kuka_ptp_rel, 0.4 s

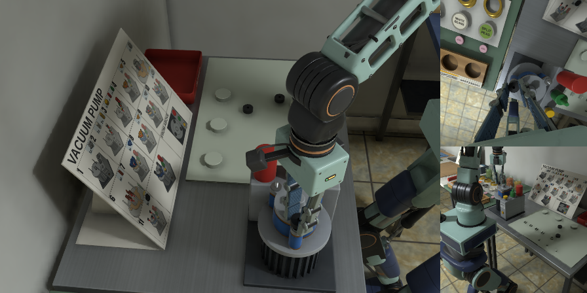R joints -15 19 12 105 -5 57 5, 447 193 212, 0 0 -100, 41 -91 0, 25. Torso joints 351. Base. Camera 602 641 873, -4 -68 -73, -100 9 -2

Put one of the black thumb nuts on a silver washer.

PTP_REL {A1 -5.98, A2 -0.27, A3 -7.14, A4 -0.18, A5 2.81, A6 0.21, A7 38.90}
GRIP(0.1)
